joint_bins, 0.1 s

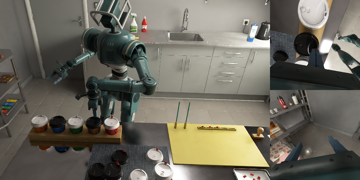R joints -49 35 20 132 10 -20 29, 362 -371 84, 93 0 -37, 0 -100 0, 89. L joints 70 55 -71 104 -100 95 -3, 452 268 136, 0 0 -100, -76 -64 0, 1. Torso joints 503. Base. Camera 1051 1059 898, -66 -55 -52, -65 76 3

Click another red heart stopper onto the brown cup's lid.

128 128 128 128 128 128 128 205 128 128 128 128 128 128 128 0 128 128 128 128
